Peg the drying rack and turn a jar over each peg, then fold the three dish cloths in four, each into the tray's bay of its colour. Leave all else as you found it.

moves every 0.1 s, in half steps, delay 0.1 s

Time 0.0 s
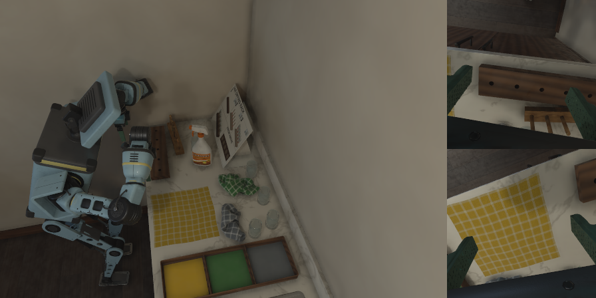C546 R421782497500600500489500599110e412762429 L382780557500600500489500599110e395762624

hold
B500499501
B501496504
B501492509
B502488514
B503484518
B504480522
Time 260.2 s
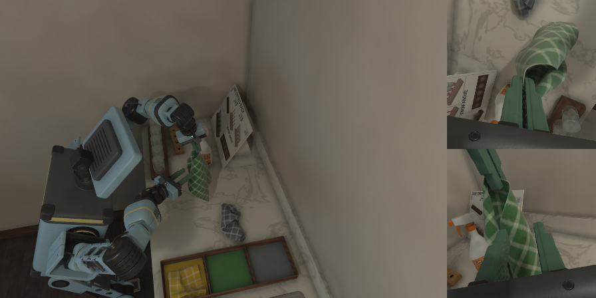C546 R467762478568506573573499432030e431729367 L478753500523597509408525470002e408730538

R506502518502524496500e527508555 L501502498494470498500
R504498517502522496500e527512555 L501500498494472498500
R504498517503522497500e527514555 L499502497494472499500
R504500517503522497500e525518559 L499504497494472499500
R504500517503522497500e524522560 L500502500496472500500
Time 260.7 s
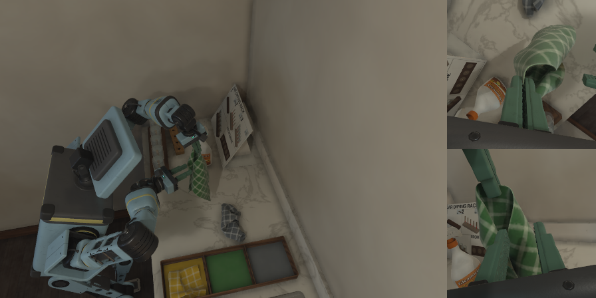C546 R468762483583502555555500417030e440732385 L478754499521597510421523443002e408729536

R502500516503520497500e520522554 L500500500496474498500
R500500511501512498500e511514535 L501500498496484498500
hold
hold
R501500498
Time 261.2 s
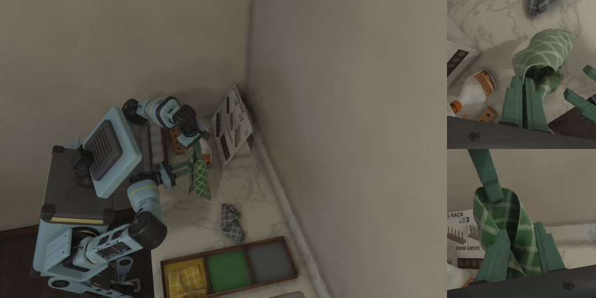C546 R468762486589500545545500411030e442735392 L478754499520597510431522431002e409729535

hold
hold
hold
hold
hold
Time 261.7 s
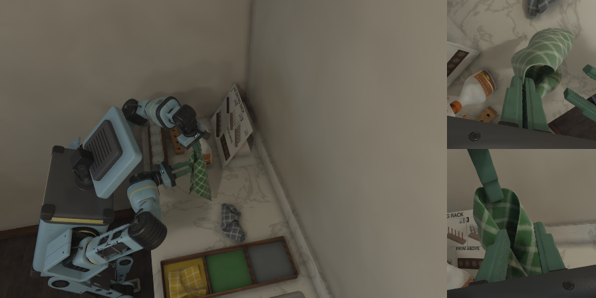C546 R468762486589500545545500411030e442735392 L478754499520597510431522431002e409729535

hold
hold
hold
hold
hold
hold
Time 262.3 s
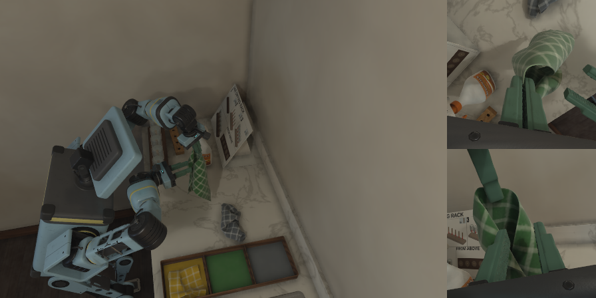C546 R468762486589500545545500411030e442735392 L478754499520597510431522431002e409729535

hold
hold
hold
hold
R502500501500502500496
R515496506500512500500
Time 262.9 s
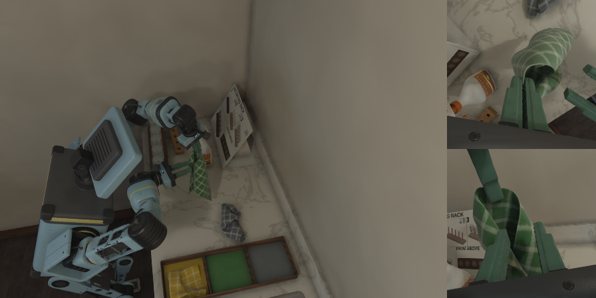C546 R469762486589500545545500411030e442735392 L478754499520597510431522431002e409729535

R527494514500520500500
R530496517500518500500 L499500502
R530498515500514500500
R528500512
R527500509500502500503
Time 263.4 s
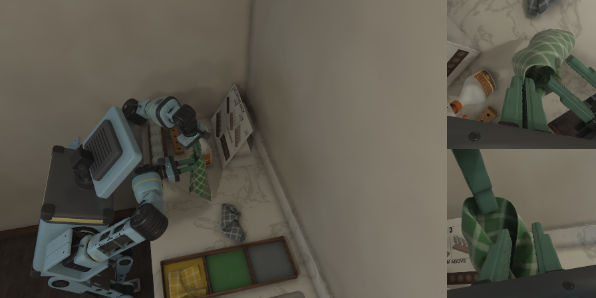C546 R476761489595500532532500405026e442736400 L478754499520597510431522431002e408729535

R525500508
R523500508
R514500504500500500495
hold
hold
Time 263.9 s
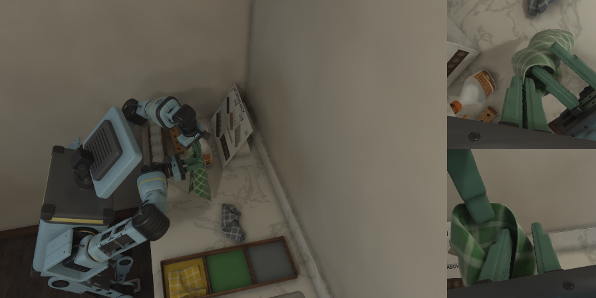C546 R481761491595501532532500405024e443737401 L478754499520597510431522431002e408729535

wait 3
R500500500500500500497
R500500500500500500509
hold
R500500500500500500497
R500500500500500500496
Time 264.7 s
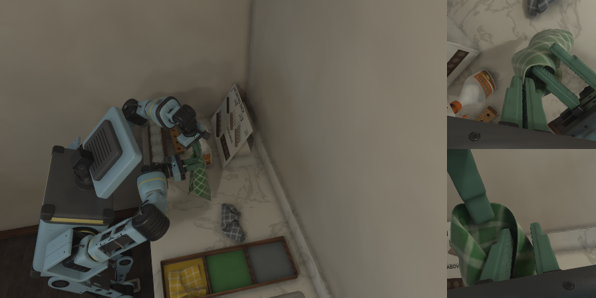C546 R481761491595500532532500405023e443737401 L478754499520597510431522431002e408729535

hold
R500500500500500500497
hold
R500500500500500500497
hold
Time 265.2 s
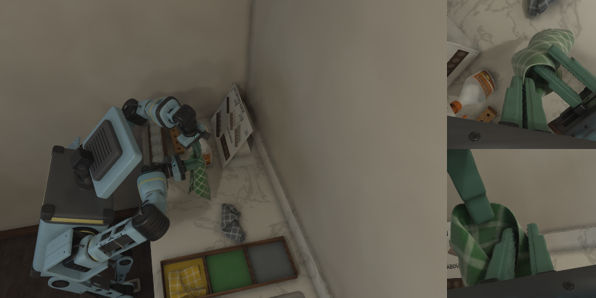C546 R481761491595500532532500405016e443737401 L478754499520597510431522431002e408729535

R500500500500500500497
hold
R500500500500500500497
hold
R500500500500500500497
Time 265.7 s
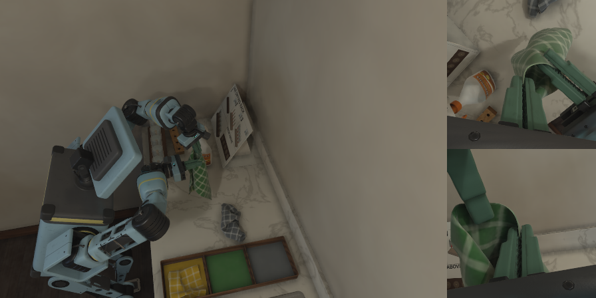C546 R481761491595500532532500405003e443737401 L478754499520597510431522431002e408729535

hold
hold
R500500500
hold
R500500500500500500509
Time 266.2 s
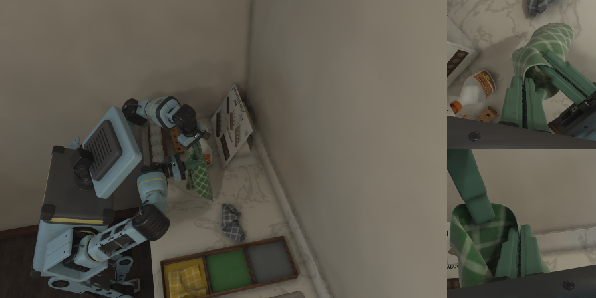C546 R481761491595500532532500405002e443737401 L478754499520597510431522431002e409729535

hold
R500500500500500500509
hold
hold
hold
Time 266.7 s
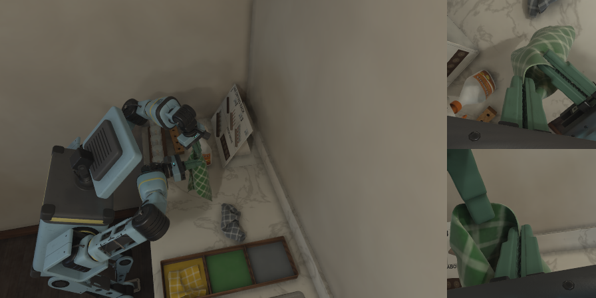C546 R481761491595500532532500405002e443737401 L478754499520597510431522431002e408729535

hold
hold
hold
hold
hold
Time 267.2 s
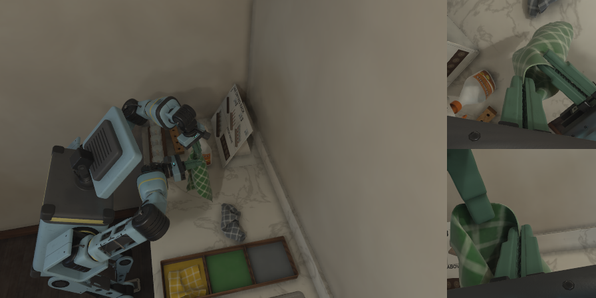C546 R481761491595500532532500405002e443737401 L478754499520597510431522431002e408729535

hold
hold
hold
hold
hold
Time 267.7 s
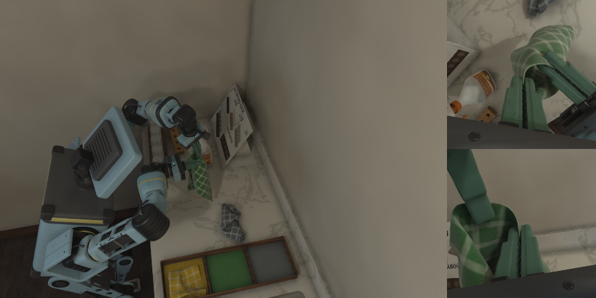C546 R481761491595500532532500405002e443737401 L478754499520597510431522431002e408729535

hold
hold
hold
hold
hold
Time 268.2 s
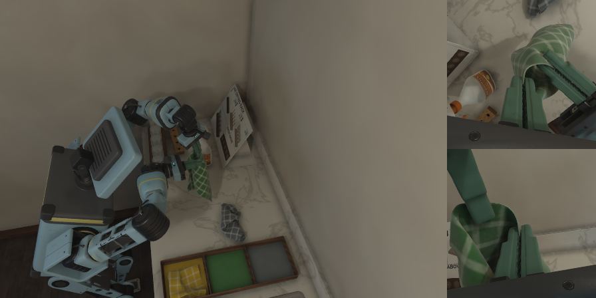C546 R481761491595500532532500405002e443737401 L478754499520597510431522431002e408729535

hold
hold
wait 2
R500510496500492500500
R499520493500484500500
R498526488500480500509
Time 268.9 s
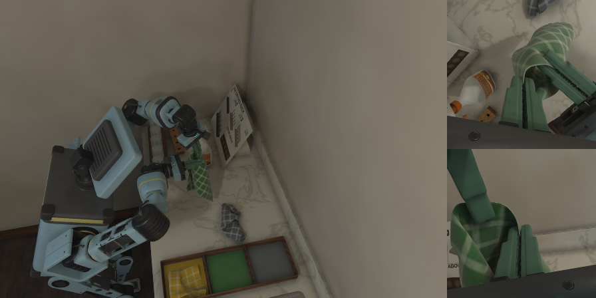C546 R481762491594500534534500406002e444738400 L478754499520597510431522431002e408729535

R499528487500480500500
R497530486499480502500
R497530488499480502509
R497528488499480502509e505516457
R498526488499480502500e503516458
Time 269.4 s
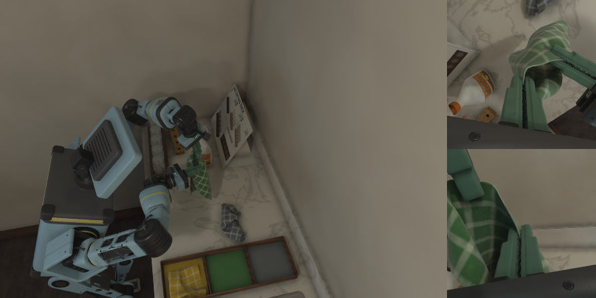C546 R480768488585499552552500414002e447743388 L478754499520598510430521432002e409730535

R498526488499480502500e504520456
R498526488499482502500e505526459
R499516493500488500500e501512472
R499510497e500504489
Re501502498
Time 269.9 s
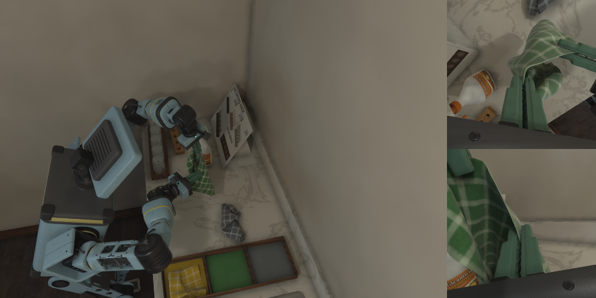C546 R480773486576500565565500424002e447747378 L478754499520597510430521431002e409729535

hold
hold
hold
hold
hold
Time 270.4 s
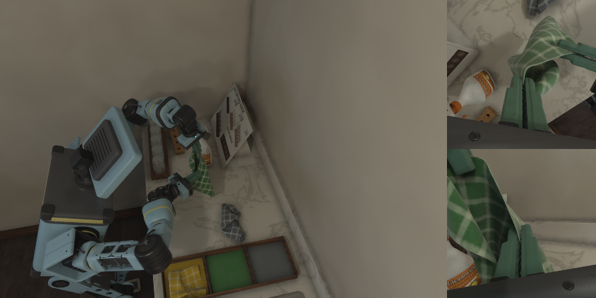C546 R480773486576500565565500424002e447747378 L478754499520597510430521431002e409729535

hold
L500498500
hold
hold
hold
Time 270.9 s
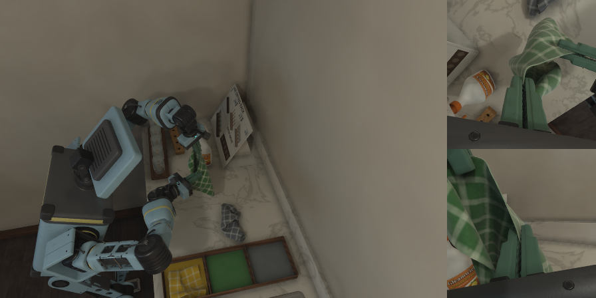C546 R480773486576500565565500424002e447747378 L478754499520597510430521431002e409729535

hold
hold
hold
hold
hold
